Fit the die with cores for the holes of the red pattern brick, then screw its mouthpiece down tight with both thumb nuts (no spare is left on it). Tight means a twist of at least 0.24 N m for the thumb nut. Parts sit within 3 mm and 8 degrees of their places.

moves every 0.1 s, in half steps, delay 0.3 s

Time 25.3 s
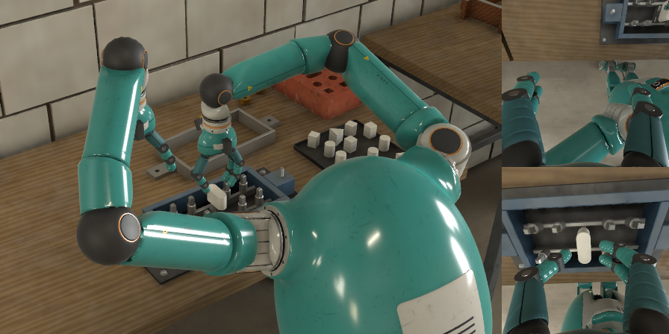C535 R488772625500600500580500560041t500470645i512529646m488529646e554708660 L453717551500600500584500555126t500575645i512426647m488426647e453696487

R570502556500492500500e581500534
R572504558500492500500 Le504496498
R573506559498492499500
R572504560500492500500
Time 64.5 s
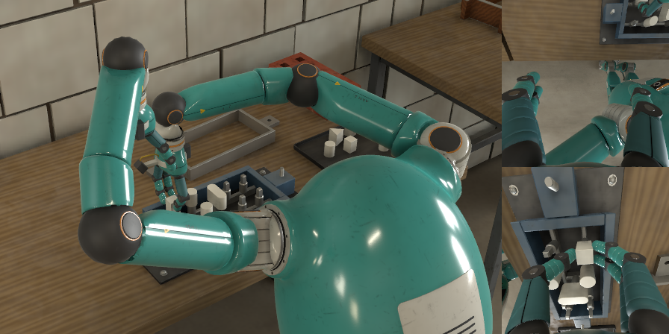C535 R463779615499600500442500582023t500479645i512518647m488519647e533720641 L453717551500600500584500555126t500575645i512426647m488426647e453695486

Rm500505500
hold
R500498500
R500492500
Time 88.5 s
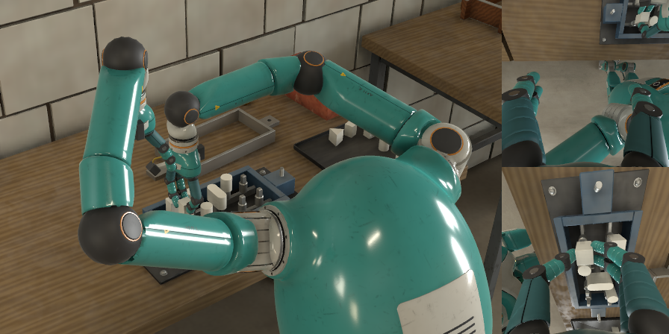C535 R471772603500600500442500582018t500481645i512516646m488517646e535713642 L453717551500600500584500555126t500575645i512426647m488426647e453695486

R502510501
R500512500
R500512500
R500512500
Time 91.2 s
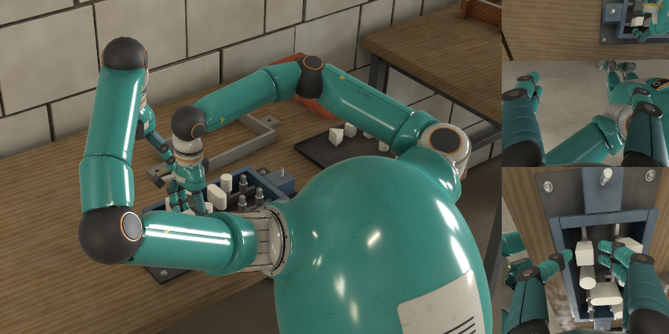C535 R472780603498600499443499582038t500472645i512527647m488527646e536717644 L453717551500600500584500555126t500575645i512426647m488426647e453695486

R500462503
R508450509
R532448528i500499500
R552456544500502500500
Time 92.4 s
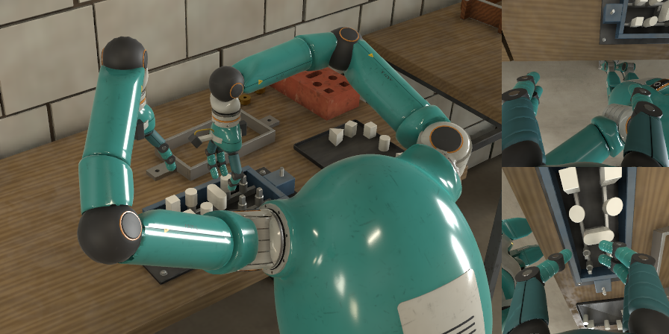C535 R493766620499600500452500588039t500471645i512528647m488528646e557707661 L453717551500600500584500555126t500575645i512426647m488426647e453695486

R572504558500514500500
R574506562501514498500
R572506563501514498500
R572506563500514500500
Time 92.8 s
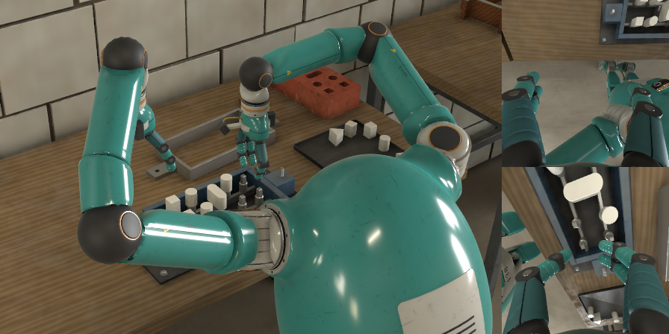C535 R509767633500600499463501593039t500471645i512528647m488528646e574708671 L453717552500600500584500555126t500575645i512426647m488426647e453695486

R574504562500514500500
R573502559500514497500e590502500
R573502556500516497500 Le502506504
R571502555500516500500
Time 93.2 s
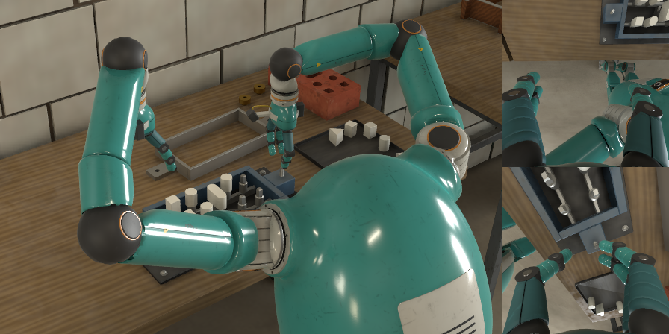C535 R524768647499600500473500596039t500471645i512528647m488528646e594710676 L453717552500600500584500555126t500575645i512426647m488426647e453695486

R569496558502514501500
R572510558500514497500
R569504558501514498500
R571504559501516498500
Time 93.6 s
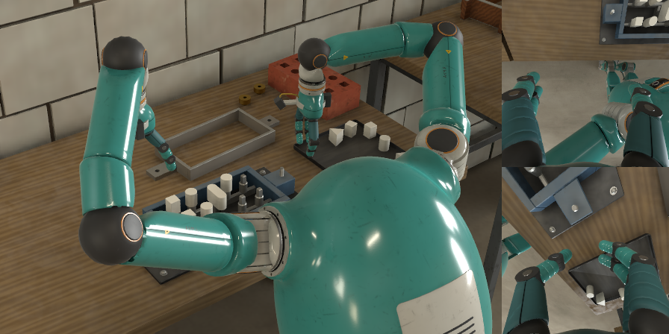C535 R540768659499600500484500599039t500471645i512528647m488528646e614710675 L453717551500600501584500555126t500575645i512426647m488426647e454695486

R572504558500516500500
R573502559500514500500
R573502559500514500500
R572502558501514498500
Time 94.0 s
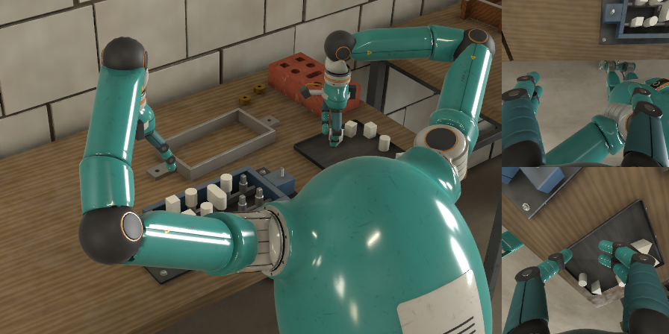C535 R555770671500600500495500600039t500471645i512528647m488528646e630712671 L453717552500600500584500555126t500575645i512426647m488426647e453696486

R572504558501514498500
R571506559500514500500
R569514558500512500500
R564524554501508498500
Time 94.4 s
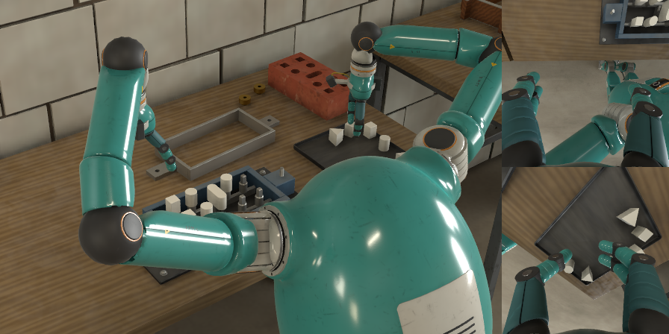C535 R573770686500600500507500600039t500471645i512528647m488528646e646714663 L453717551500600500584500555126t500575645i512426647m488426647e453696486

R550538543501504498500
R536546529
R519546515
R506536505
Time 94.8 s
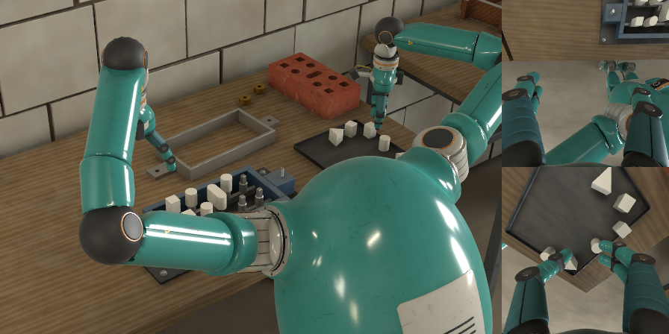C535 R586773696500600500514501599039t500471645i512528647m488528646e651715659 L453717551500600500584500555126t500575645i512426647m488426647e453696486

R501522498
hold
R500502500
hold
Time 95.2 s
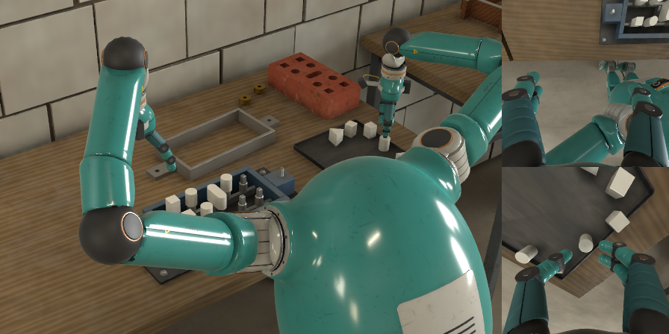C535 R591783700500600500515500599039t500471645i512528647m488528646e653717658 L453717552500600500584500555126t500575645i512426647m488426647e453696486

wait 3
R503504500
R503508500
R503516500
R503522500
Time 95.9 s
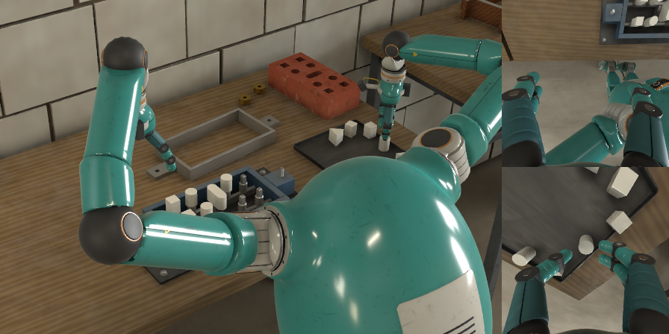C535 R591784700500600500515500599039t500471645i512528647m488528646e653717658 L453717551500600500584500555126t500575645i512426647m488426647e453696487

R503526500
R502526501
R500522500
R499516502
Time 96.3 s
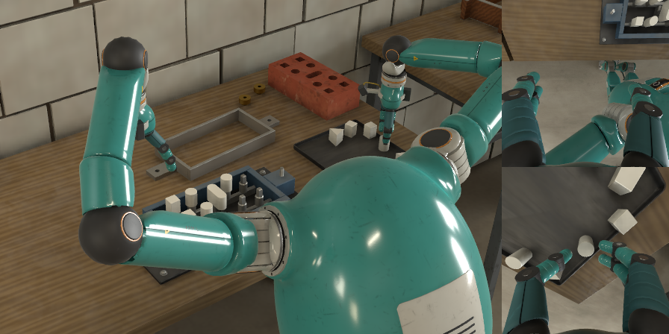C535 R592788700500600500515500599039t500471645i512528647m488528646e653717658 L453717551500600500584500555126t500575645i512426647m488426647e453696487

hold
R500504500
hold
hold
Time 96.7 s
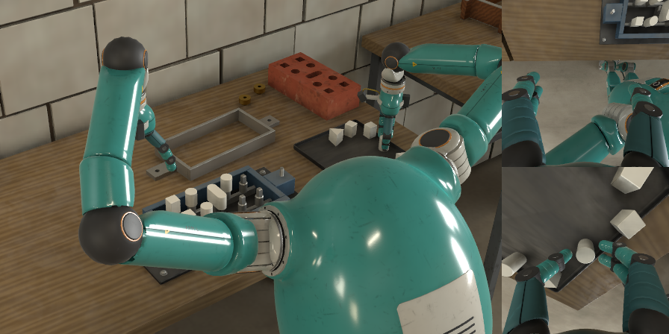C535 R592792700500600500515500599039t500471645i512528647m488528646e652718659 L453717551500600500584500555126t500575645i512426647m488426647e453696487

R500498500500498500500
hold
hold
Rt500503500i500496500m500496500
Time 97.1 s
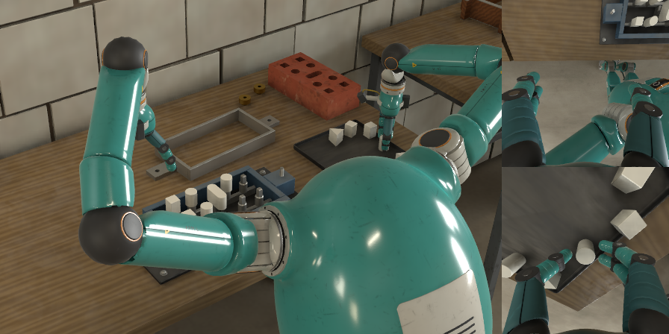C535 R592792700500600500514500599039t500471645i512528647m488528646e652718659 L453717551500600500584500555126t500575645i512426647m488426647e453696487

Rt500504500i500495500m500495500
Rt500504500i500495500
Rt500504500i500495500m500495500
Rt500504500i500495500m500495500
Rt500504500i500495500m500495500
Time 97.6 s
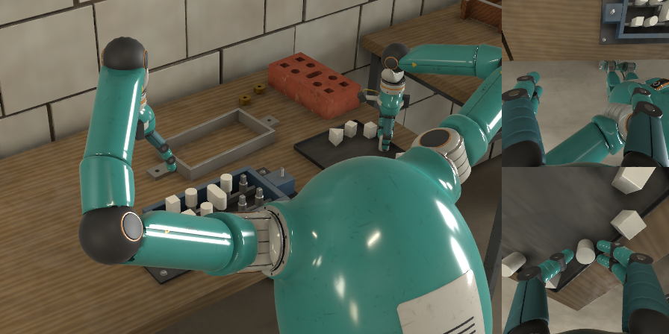C535 R592792700500600500514500599031t500475645i512523647m488523646e652718659 L453717551500600500584500555126t500575645i512426647m488426647e453696487

Rt500504500i500495500m500495500
Rt500504500i500495500m500495500
Rt500499500i500499500m500495500
Rt500501500i500498499m500499500
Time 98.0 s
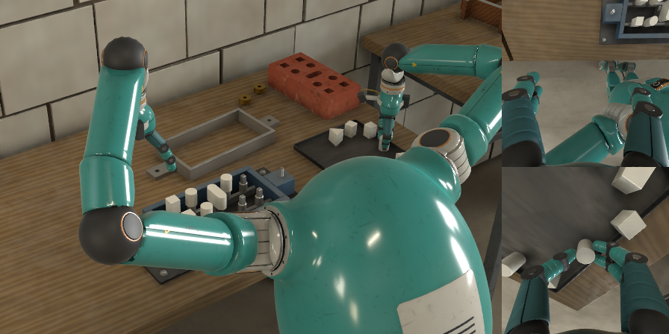C535 R592792700500600500514500599022t500479645i512518647m488518646e652718659 L453717551500600500584500555126t500575645i512426647m488426647e453696487

Rt500509497i500492497m500495498
Rt500518493i500487495m500490495
Rt500522490i500483493m500485493
Rt500520491
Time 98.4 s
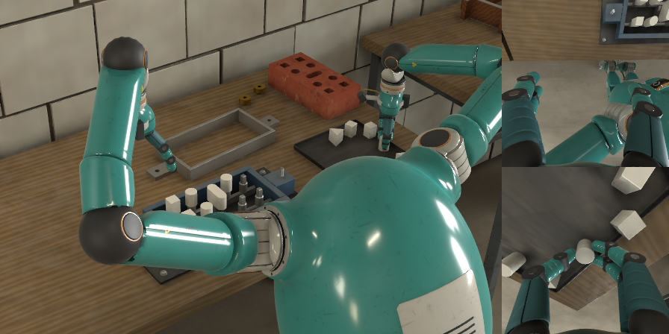C535 R592792700500600500514500599021t500479646i512517647m488516647e652718659 L453717551500600500584500555126t500575645i512426647m488426647e453696487

R500492500i500483493
R501482498
R503464500
R501446498
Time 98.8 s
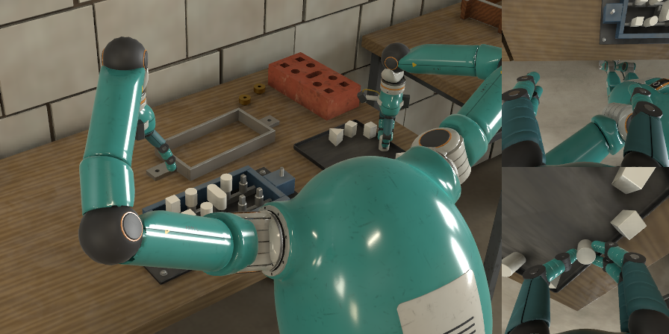C535 R592792700500600500514500599017t500481644i512517646m488515646e652718659 L453717552500600500584500555126t500575645i512426647m488426647e453696487

R495428493500498500500
R487418487500494500500
R472424475500488500500e490482502
R453438462500484500500
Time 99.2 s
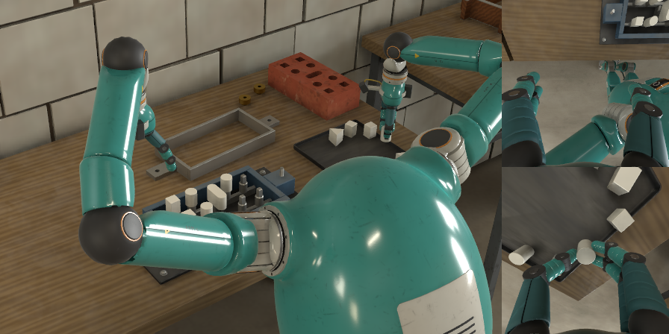C535 R592783700500600500514500599017t500481644i512517646m488515646e653717658 L453717552500600500584500555126t500575645i512426647m488426647e453696487

R438460453500482500500
R430480447498482499500
R427488444498482499500
R427494441500480500500e455492528
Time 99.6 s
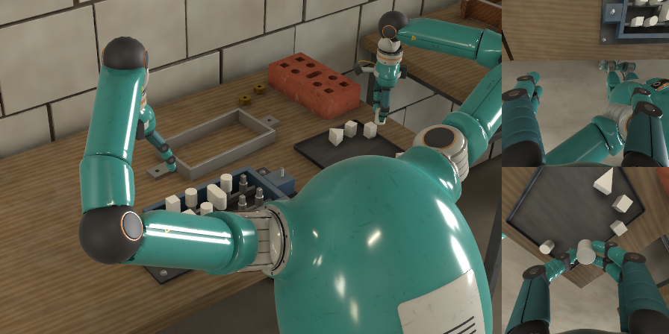C535 R585768694499600500504500600017t500481644i512517646m488515646e652713658 L453717551500600500584500555126t500575645i512426647m488426647e453695486

R429496441500480500500
R429494441500482500500
R428496440499482502500
R426498438499482502500
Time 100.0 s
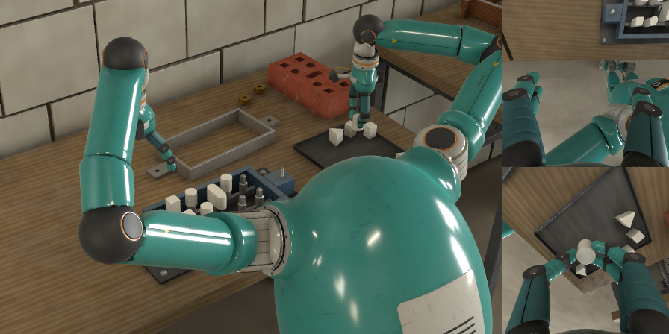C535 R569766681500600501490499599017t500481644i512517646m488515646e643713664 L453717552500600500584500555126t500575645i512426647m488426647e453695486

R426498438500482500500e428490526
R428498440500482500500
R431500439499482502500
R431500439499482502500e419490515
